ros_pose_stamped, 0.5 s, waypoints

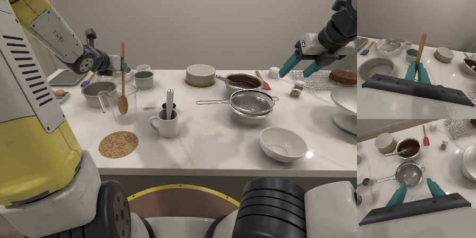R 501 -359 275, 57 0 -82, 0 -100 0, 65. L 668 240 231, 89 -16 -44, -18 -98 0, 11. Camera -50 1 506, 80 1 -60, 1 -100 0
right_pose: {position: {x: 0.5008, y: -0.3589, z: 0.2754}, orientation: {x: -0.954, y: 0.000, z: -0.301, w: 0.000}}
right_gripper: {position: 0.0653}
left_pose: {position: {x: 0.6685, y: 0.2403, z: 0.2309}, orientation: {x: 0.844, y: -0.074, z: 0.528, w: 0.048}}
left_gripper: {position: 0.0109}

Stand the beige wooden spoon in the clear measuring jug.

right_pose: {position: {x: 0.5006, y: -0.3589, z: 0.2754}, orientation: {x: -0.954, y: 0.000, z: -0.301, w: 0.001}}
left_pose: {position: {x: 0.6707, y: 0.2399, z: 0.1961}, orientation: {x: 0.854, y: -0.072, z: 0.514, w: 0.044}}
left_gripper: {position: 0.0003}
